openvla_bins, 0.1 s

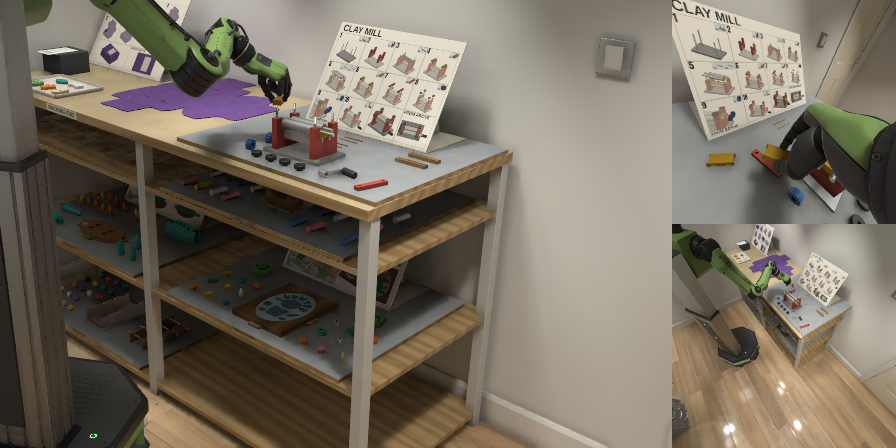R -151 -330 2183, 13 74 66, 98 0 -19, 8, tips 15 31 124, 16 63 125, 7 45 63, -10 43 56. Base. Camera 652, 3 -92 -38

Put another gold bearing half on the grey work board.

124 127 146 129 113 122 0 128 128 128 128 128 128 128 128 128 128 128 128 128 128 128
